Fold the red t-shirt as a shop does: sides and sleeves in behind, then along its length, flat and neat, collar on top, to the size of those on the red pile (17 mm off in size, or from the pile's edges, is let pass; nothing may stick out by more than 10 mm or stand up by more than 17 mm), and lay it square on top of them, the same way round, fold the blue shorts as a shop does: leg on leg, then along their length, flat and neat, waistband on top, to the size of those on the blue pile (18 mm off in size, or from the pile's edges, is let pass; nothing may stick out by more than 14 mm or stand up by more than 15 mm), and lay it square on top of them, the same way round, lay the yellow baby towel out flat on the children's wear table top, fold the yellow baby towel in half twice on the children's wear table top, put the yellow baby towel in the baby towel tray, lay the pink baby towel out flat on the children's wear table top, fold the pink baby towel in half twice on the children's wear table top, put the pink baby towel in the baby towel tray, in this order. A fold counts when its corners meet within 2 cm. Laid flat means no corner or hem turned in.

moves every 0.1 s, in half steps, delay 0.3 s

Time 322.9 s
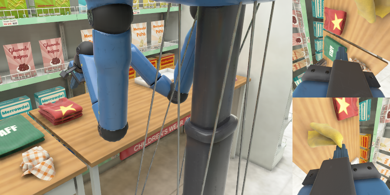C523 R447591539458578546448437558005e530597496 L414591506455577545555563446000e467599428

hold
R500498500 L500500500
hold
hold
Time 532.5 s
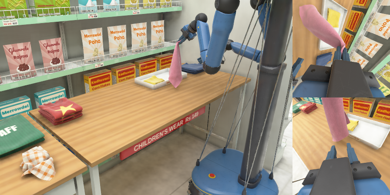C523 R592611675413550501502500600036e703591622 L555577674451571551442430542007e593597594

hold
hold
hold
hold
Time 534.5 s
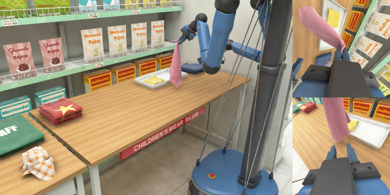C523 R592611675413550501502500600036e703591622 L555577674451571551442430542007e593597594

hold
hold
hold
hold
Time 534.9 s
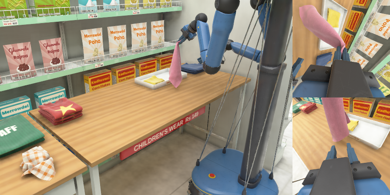C523 R592611675413550501502500600036e703591622 L555577674451571551442430542007e593597594

hold
hold
hold
hold
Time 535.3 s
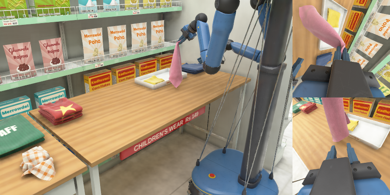C523 R592611675413550501502500600036e703591622 L555577674451571551442430542007e593597594

hold
hold
hold
hold
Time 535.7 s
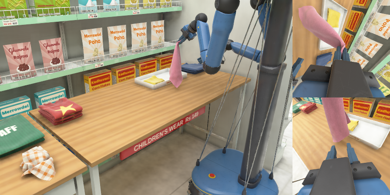C523 R592611675413550501502500600036e703591622 L555577674451571551442430542007e593597594

hold
R499498504500498500500 L500498500500504500500
R497498509500494500500 L500498500500508500500
R494500511498492499500 L499500497500510500500
R494500511498492499500 L499500497500510500500
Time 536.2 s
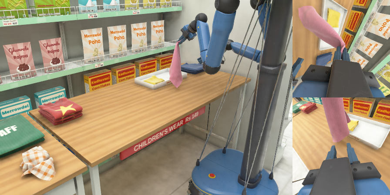C523 R592611675413550501501500600036e702592622 L555577674451571551442430542007e593597594

R492500510498492499500 L499500497500512500500
R492498512497492501500 L499500497500512500500
R493498515499490502500 L499500497500514500500
R492500512500490500500 L499498497500516500500
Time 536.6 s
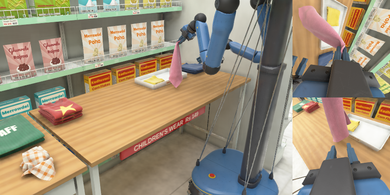C523 R590611677414550496496501600036e696594624 L555577674455571555446430546007e592597593

R489500513498490499500 L499498497500516500500
R489500515498490499500 L499500496500516500500
R489498515497488501500 L499500496500516500500
R489498515497488501500 L499500496500518500500
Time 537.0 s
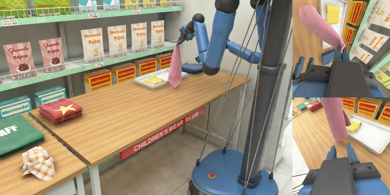C523 R588611680414549488487502599036e690597628 L555577673463571560452430553007e591598591

R487498515498488499500 L499500496500518500500
R487500513498486499500 L499500496500518500500
R487500515497486501500 L499500497500518500500
R486500516497488501494 L499500497500518500500
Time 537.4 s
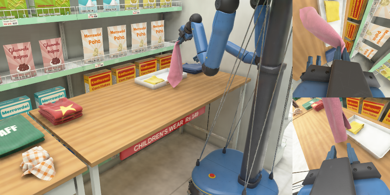C523 R586610683415549480479504598036e683599634 L555577672470571564459430558007e590598589

R485498514498488499500 L499500496500518500500
R485498512498488499500 L499500496500518500500
R484500511498488499500 L501500498500518500500
R484500511500488500500 L501498498500516500500
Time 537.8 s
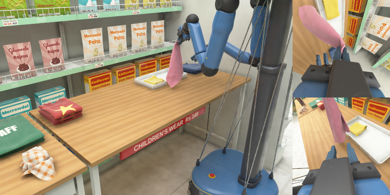C523 R583611687417548471469505595036e677600642 L554577672479571567468430563007e589598588

R484500509499488502500 L499498496500516500500
R484500509497488501500 L499500496500516500500
R484500509498488499500 L499500497500514500500
R483500507498488499500 L499500497500512500500
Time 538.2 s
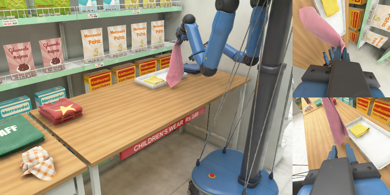C523 R579610689420548463460506592030e672600649 L554577671488571570476430567007e587598588

R483500507498490499500 L501500498500512500500
R484498505498490499500 L501498498500512500500
R485498506499490502500 L499498497500510500500
R485500506499492502500 L499500497500508500500
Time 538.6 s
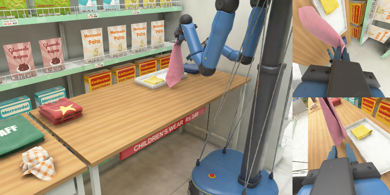C523 R575611691424547454452508587030e666600656 L554577670496571570484430569007e585598588

R486500504498492499500
R489500502498492499500
R489500502500494500500
R491500501500496500500
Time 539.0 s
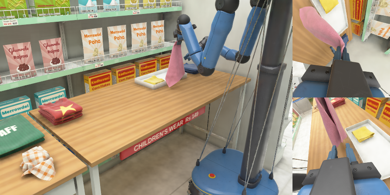C523 R572611692427546449446508584030e662599661 L554577670501571571489430570007e584597588

R496500501
hold
hold
hold
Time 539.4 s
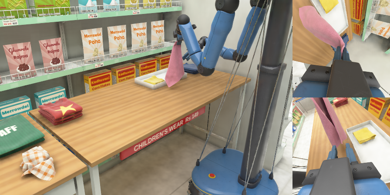C523 R569611693430545445442509581030e660598663 L554577670501571571489430570007e584597588

hold
hold
hold
hold
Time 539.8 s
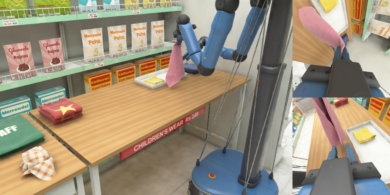C523 R569611693430546445443509581030e660598663 L554577670501571571489430570007e584597588

R499502497501498503500
R495504496501496504497
R494504494500496506507
R492504493502498507500
R491506490501498509500
R489508488501496509492
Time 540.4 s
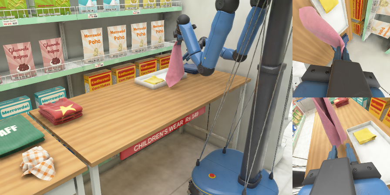C523 R569611692430544444441507580030e660598663 L554577670501571571489430570007e584597588

R488510485501496509500
R486510485503496509500
R486510485503494509500
R484510486501496509500
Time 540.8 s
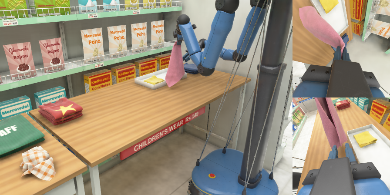C523 R566613690428540443438502579027e660598663 L554577670501571571489430570007e584597588

R482510484500498506500
R483510482
R480508483
R480508483
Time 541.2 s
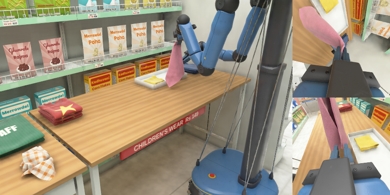C523 R563616687428536441436497577019e659598662 L554577670501571571489430570007e584597588

R482508485
R482508485
R483506488
R487506489500500500490
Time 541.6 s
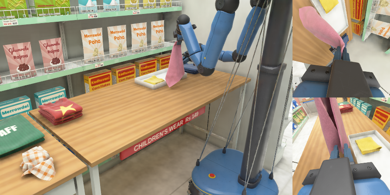C523 R558618682428536441436497577019e658598662 L554577670501571571489430570007e584597588

R494504492500500500491
R501500496500500500490
R503498499
R503498497500500500495
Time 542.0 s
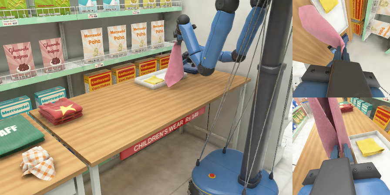C523 R555619680428536441436497576019e657598661 L554577670501571571489430570007e584597588

R503500499500500500495
hold
hold
hold
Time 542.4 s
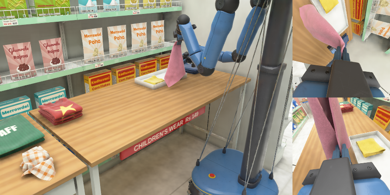C523 R555619679428536441436497577006e658598661 L554577670501571571489430570007e584597588

R501498498500500500490
hold
hold
R500500500
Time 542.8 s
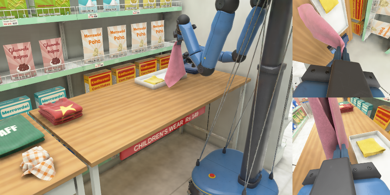C523 R555619680428536441436497577006e658598661 L554577670501571571489430570007e584597588

hold
hold
hold
hold
